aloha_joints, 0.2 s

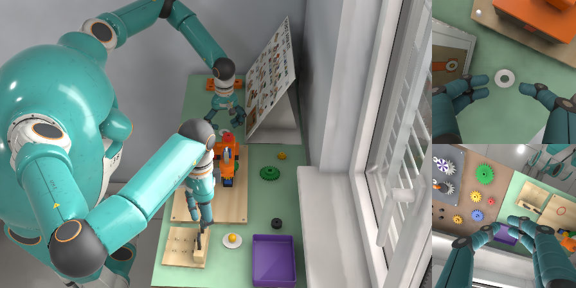R joints 83 85 -49 124 101 -96 -53, 398 -271 262, 0 0 -100, -40 92 0, 11, tips 0 -15 145, 12 13 146, -12 14 147. L joints 70 82 -76 110 -101 64 -113, 419 346 30, 0 0 -100, -94 -34 0, 45, tips 0 31 129, 12 -30 130, -12 -31 130. Torso joints 438. Base. Camera 494 -1020 1114, -6 76 -65, 100 6 -3
[1.217, 1.432, -1.321, 1.921, -1.760, 1.119, -1.968, 0.35, 0.000, 0.031, 0.129, 0.012, -0.030, 0.130, -0.012, -0.031, 0.130, 1.457, 1.487, -0.851, 2.160, 1.769, -1.675, -0.931, 0.09, 0.000, -0.015, 0.145, 0.012, 0.013, 0.146, -0.012, 0.014, 0.147, 0.438, 0.000, 0.000, 0.000]

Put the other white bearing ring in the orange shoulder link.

[1.208, 1.424, -1.325, 1.910, -1.769, 1.108, -1.971, 0.35, 0.000, 0.031, 0.129, 0.012, -0.031, 0.130, -0.012, -0.031, 0.130, 1.457, 1.486, -0.851, 2.159, 1.769, -1.675, -0.931, 0.09, 0.000, -0.015, 0.145, 0.012, 0.014, 0.146, -0.012, 0.014, 0.147, 0.438, 0.000, 0.000, 0.000]
